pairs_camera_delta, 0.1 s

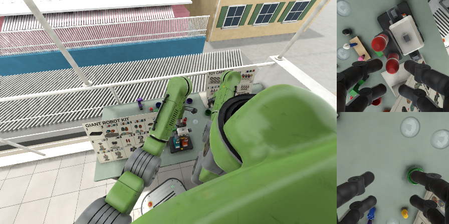R 315 -22 825, 0 58 82, -46 -73 51, 46, tips 19 -31 146, 18 31 147, -18 31 146, -18 -31 147. L 45 43 674, 1 54 84, -32 80 -51, 27, tips 18 21 146, 18 -21 146, -18 -16 145, -18 16 144. Base. Camera 850, 0 -57 -82

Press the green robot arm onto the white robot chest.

R: position x=-42 y=-8 z=+1 rotation rx=+0.0 ry=+0.1 rz=+0.1 grip=+1 thumb thumb_x=+0 thumb_y=+0 thumb_z=+0 index index_x=+0 index_y=+0 index_z=+0 middle middle_x=+0 middle_y=+0 middle_z=+0 ring ring_x=+0 ring_y=+0 ring_z=+0 | L: position x=-5 y=-12 z=-22 rotation rx=-0.1 ry=-0.1 rz=+0.0 grip=+5 thumb thumb_x=+0 thumb_y=+2 thumb_z=+0 index index_x=+0 index_y=-3 index_z=+1 middle middle_x=+0 middle_y=-7 middle_z=+2 ring ring_x=+0 ring_y=+7 ring_z=+1 | base forward=+0 left=+0 turn_left=+0.0
